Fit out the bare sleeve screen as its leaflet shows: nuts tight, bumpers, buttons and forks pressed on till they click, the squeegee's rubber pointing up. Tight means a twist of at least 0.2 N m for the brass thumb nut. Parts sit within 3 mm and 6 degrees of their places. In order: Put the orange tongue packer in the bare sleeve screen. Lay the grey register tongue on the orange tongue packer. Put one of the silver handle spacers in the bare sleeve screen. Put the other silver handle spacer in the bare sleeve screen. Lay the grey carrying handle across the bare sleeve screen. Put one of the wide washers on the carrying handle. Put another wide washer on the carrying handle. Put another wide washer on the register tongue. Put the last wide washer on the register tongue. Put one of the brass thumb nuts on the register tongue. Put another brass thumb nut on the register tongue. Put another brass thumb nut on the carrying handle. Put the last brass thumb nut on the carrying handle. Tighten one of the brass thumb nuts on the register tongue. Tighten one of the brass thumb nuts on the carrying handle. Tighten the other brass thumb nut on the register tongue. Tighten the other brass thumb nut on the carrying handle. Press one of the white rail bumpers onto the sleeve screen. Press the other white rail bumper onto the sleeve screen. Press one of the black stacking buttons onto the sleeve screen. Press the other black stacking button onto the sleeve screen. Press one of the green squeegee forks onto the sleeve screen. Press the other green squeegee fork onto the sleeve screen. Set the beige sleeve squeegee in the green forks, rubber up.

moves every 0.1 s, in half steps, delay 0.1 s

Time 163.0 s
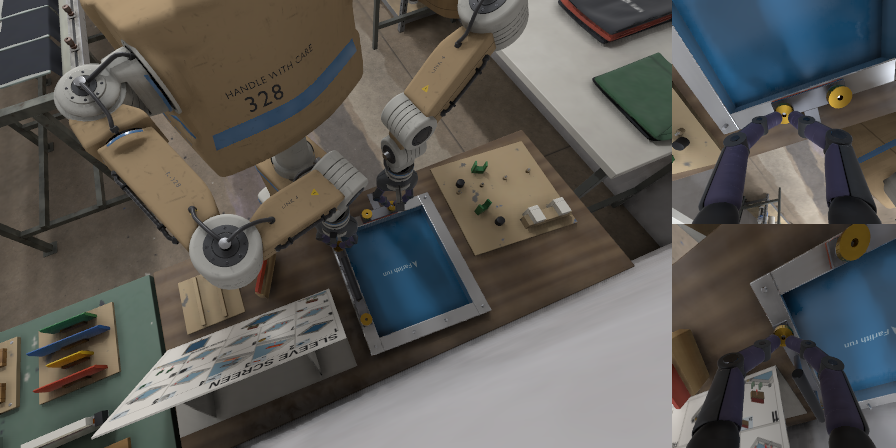C566 R490691324499600499600501494006t500487647i500510648e456608290 L525692352500600501401500489007t500513647i500490648e555587379

R495496504500392500500i500500499 L497496505499392497500t500498499i500500499
R498496504500388500500 L498498504501388498500
R499498502500388500500i500499499 L499498502500388500500i500500499
R497498501500388500500 L499500502500388500500
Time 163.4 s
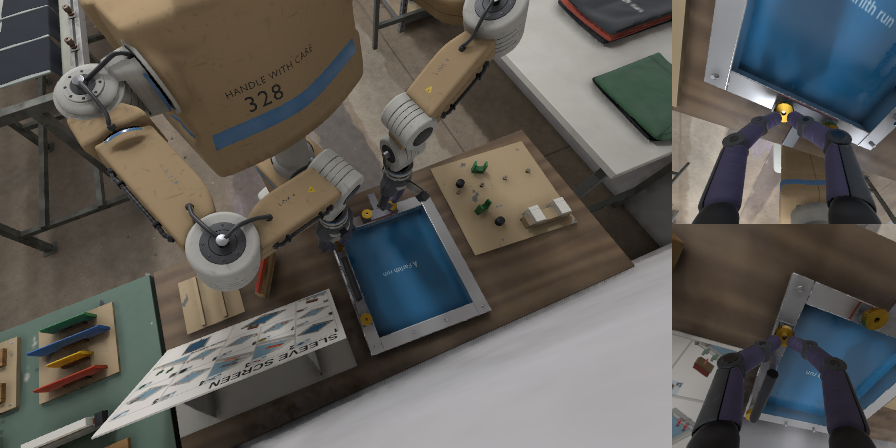C566 R490691324500600499567501575006t500489646i500511647e456604289 L525692352500600501447500415005t500511646i500490647e558593381

R497498501500388500500 L499500502501388498500
R499498502500390500500 L499498502501390498500
R499498502500388500500 L499498502499388497500
R499498502500388500500 L498498504499388497500
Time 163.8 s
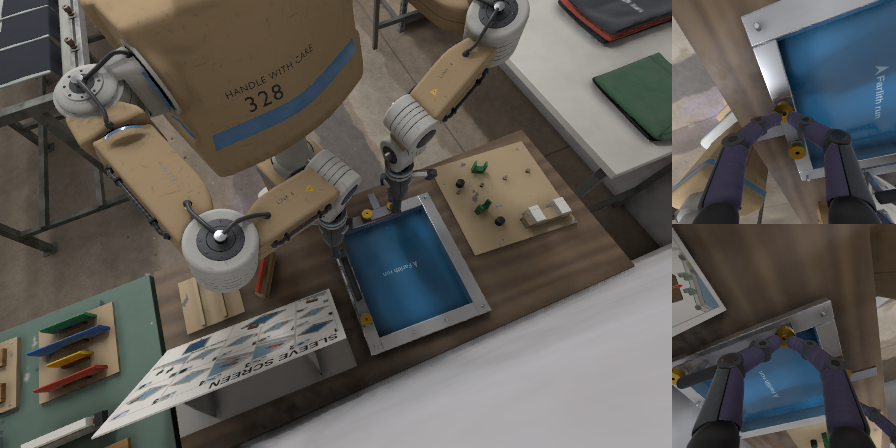C566 R490691324501600500489501599005t500489646i500511647e457601289 L525692352500600501528501404006t500511646i500490647e560599383

R499498502500388500500 L498498504500388500500
R497498501500390500500 L499498502500390500500
R499498502500388500500 L499498502501388498500
R499498502500390500500 L497498501499390497500
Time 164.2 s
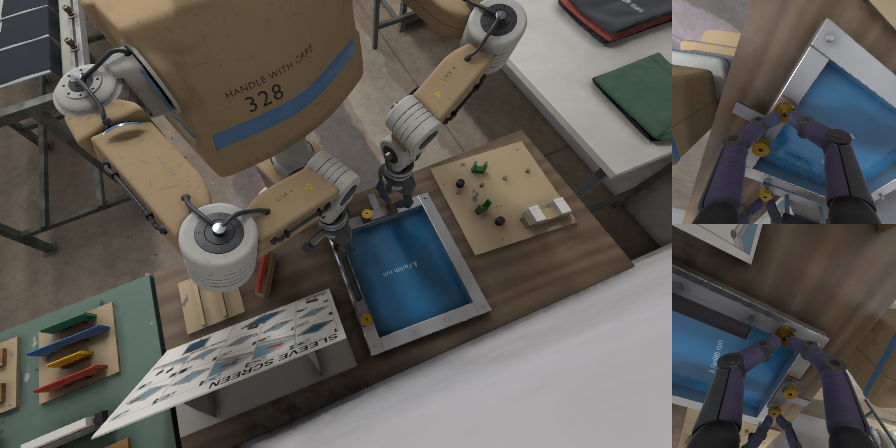C566 R490691324501600501419500558005t500489646i500511647e457598289 L525692352500600501590500456006t500511646i500490647e560603384

R499496502500388500500 L497498501498388499500
R496498503500414500500 L499498502500414500500
R497498501500458500500 L499498502500458500500
hold
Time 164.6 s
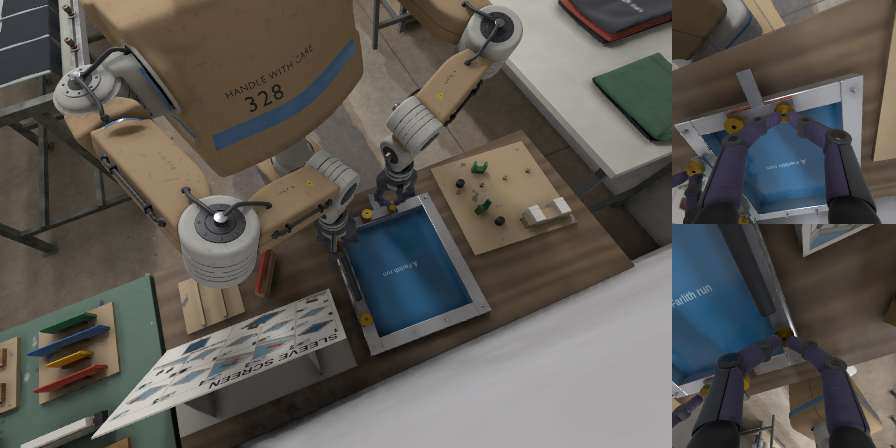C566 R490691324500600501400500503005t500489646i500511647e458595289 L525692352500600501599500514006t500511646i500490647e560607385

hold
L498498504
R498504504 L498504504
R498514504497500501500 L499514502
R498514504497524501500 L499516502500526500500
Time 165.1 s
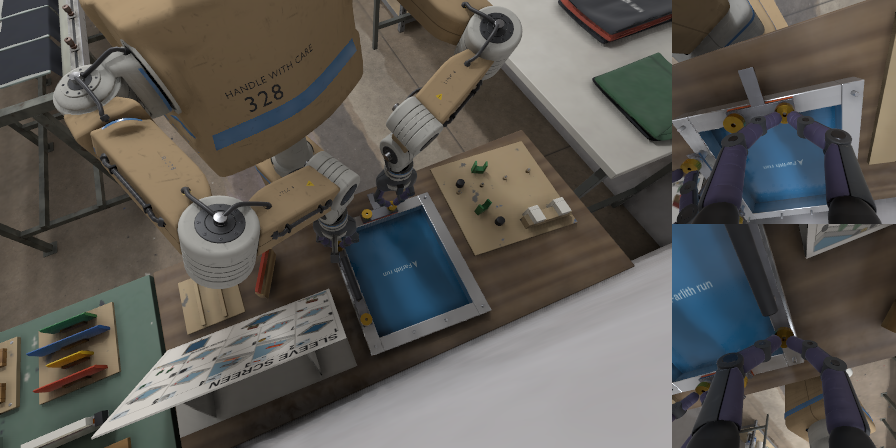C566 R490691324500600501400500502005t500489646i500511646e459595290 L525693352500600500599500516005t500511646i500490646e560607385

R496514503500570500500 L499514502500570500500
R496512503502602501500 L499514502500602500500
R495512502501610503500 L497514501500610500500
R495512502501612503500 L497514501502612501500
